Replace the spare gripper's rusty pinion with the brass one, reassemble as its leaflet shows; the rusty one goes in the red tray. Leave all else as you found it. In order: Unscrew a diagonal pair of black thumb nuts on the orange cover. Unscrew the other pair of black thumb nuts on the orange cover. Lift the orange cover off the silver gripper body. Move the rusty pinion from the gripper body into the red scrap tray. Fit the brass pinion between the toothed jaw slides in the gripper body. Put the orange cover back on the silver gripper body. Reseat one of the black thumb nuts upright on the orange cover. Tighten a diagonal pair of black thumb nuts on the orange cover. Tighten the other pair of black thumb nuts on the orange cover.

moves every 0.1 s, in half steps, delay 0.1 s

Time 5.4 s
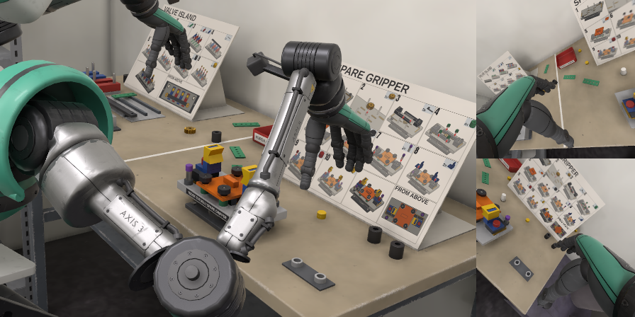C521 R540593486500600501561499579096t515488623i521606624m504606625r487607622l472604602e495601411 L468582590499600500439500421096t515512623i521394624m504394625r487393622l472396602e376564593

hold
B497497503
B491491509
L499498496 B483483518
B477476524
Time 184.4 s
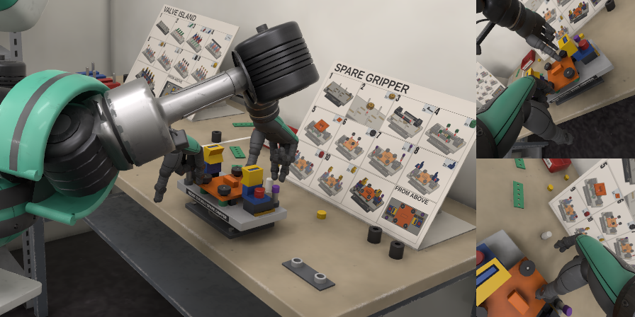C521 R522626558494597475559524577090t521496625i524601626m506601625r490540566l478539559e516548469 L480625534496599516430509429062t515508624i513405626m507456574r490460565l479461559e391585553

R504500510t495501500 L493500509i499495499
R506498509t495500500 L496498511i500495499
R508500509t495498500 L496498511i500493499
R508500509t495498499 L498500512i500492498
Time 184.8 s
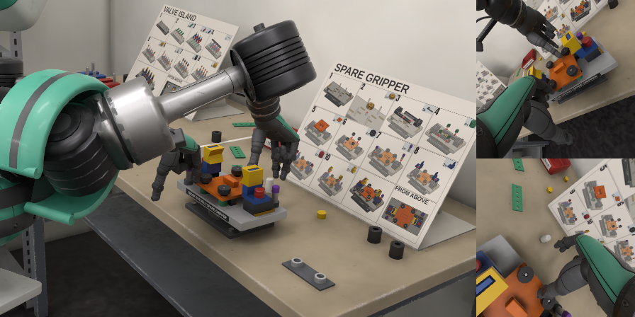C521 R523626560494597475560524577089t518497625i524601626m506601625r490540566l478539559e515548471 L479625535496599516430509429062t515508624i513405626m507456574r490460565l479461559e390584554

R509500507t495498499 L500500514i500491498
R511500504t494499499 L505500515i501491497
R512500502 L506498513i501490497
R514500500t493500500 L508500511i502490497
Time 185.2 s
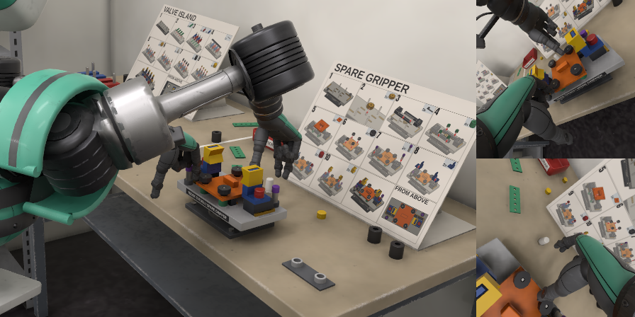C521 R524626561494597475560524577093t518493624i524601626m506601625r490540566l478539559e515548472 L479625538496599516430509429063t515508624i513404626m507456574r490460565l479461559e389584555

R514500498 L510500511i502489497
R515502493t491500500 L514500510i502488497
R517502491t490500499 L515500508i503487497
R516502489t488500499 L513500504
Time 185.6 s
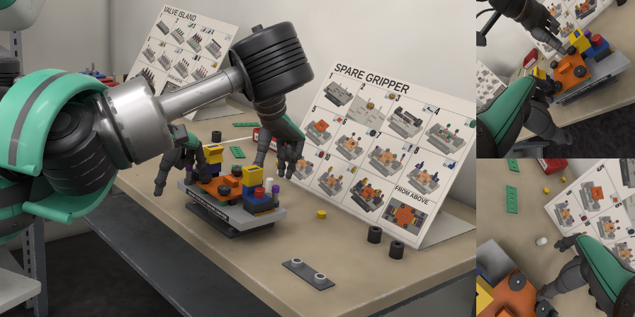C521 R526626561494597475560524576094t522492625i524601626m506601625r490540566l478539559e515549472 L480625540496599516431509428069t515508624i515392623m507456574r490460565l479461559e389584555

R514500488t485501499 L512498500i501503501
R512500484t483501499 L512498498i499506502
R511502482t480501498 L512500496i499506502
R511504480t478500498 L511500494
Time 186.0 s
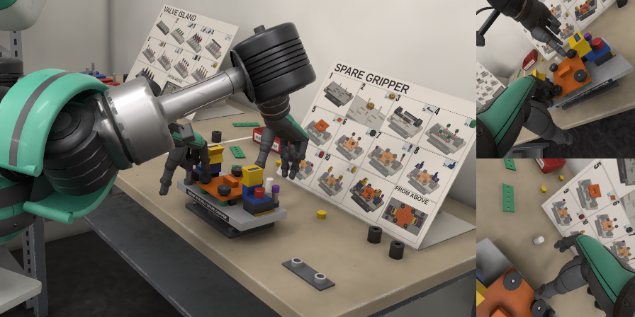C521 R528626560493597475561524576091t525495625i524601626m506601625r490540566l478539559e516549470 L483625541496599516431509428065t515507624i515398625m507456574r490460565l479461559e391584554

R511506478t476499497 L511500492i500503501
R510506474t474497496 L511500490
R510508472t472495496 L512500488
R504500497500500500500t470493495 L501500496i502503501
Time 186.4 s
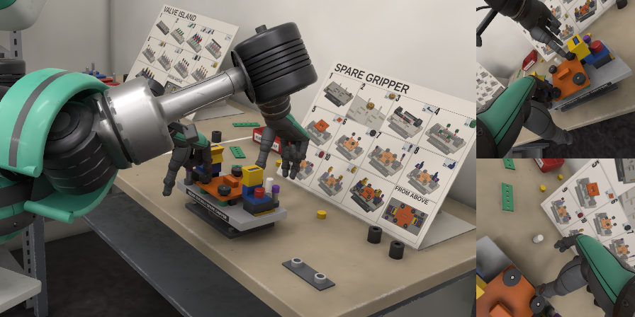C521 R528625559493597475561524576085t523501625i524601626m506601625r490540566l478539559e516548469 L484625540496599516431509428065t515507624i513398625m507456574r490460565l479461559e392584553

Rt481488494 Li503503501
Rt509497501
Rt517500503 Li503505502
R498498500t517502503
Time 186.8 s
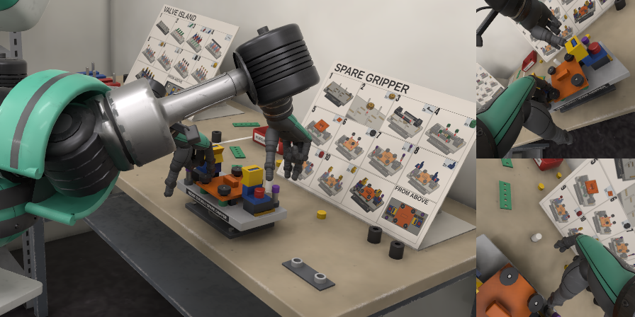C521 R528625559493597475561524575095t506491623i524601626m506601625r490540566l479539559e516549469 L484625540496599516431509429066t515508624i515397624m507456574r490460565l479461559e392584553

Li501506502
Rt509501502 Li501507502
Rt509502502 L501502494i501508502
Rt509502502 L502500489
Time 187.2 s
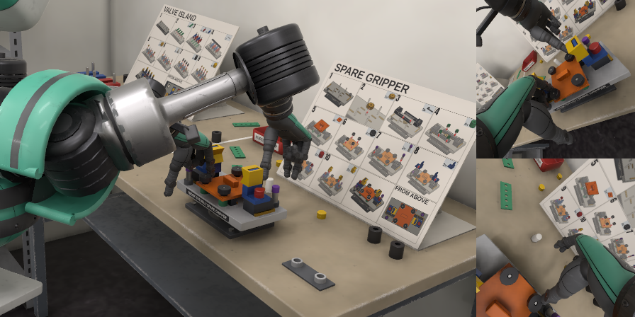C521 R528625559493597475561524576094t510491624i524601626m506601625r490540566l479539559e516548469 L485625540496599516431509429066t515508624i516398625m507456574r490460565l479461559e392584553

Rt510502502 L504500487
Rt510503501 L504500485i500508502
Rt509503501 L501500484
L499500484
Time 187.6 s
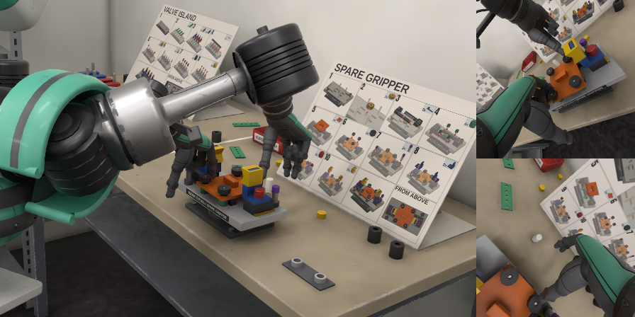C521 R528625559493597475561524576094t515491624i524601626m506601625r490540566l479539559e516548469 L486625538496599516431509428066t515508624i515396624m507456574r490460565l479461559e394584552

L497500482i501510503
Rt506504501 L497500480i502512503
L493500481i502514504
L491500481i502517504
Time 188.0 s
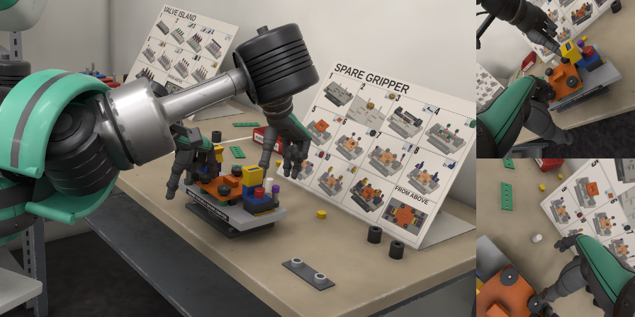C521 R528625559492596475561524576094t516491624i524601626m506601625r490540566l479539559e516548469 L486625535497599516430509429066t515507624i517396624m507456574r490460565l479461559e394585551

Rt506505502 L488500488
Rt505505502 L487500492i498514503
L486500498i498505501e495492505
Rt504504501 L488500500i498499500e493488507
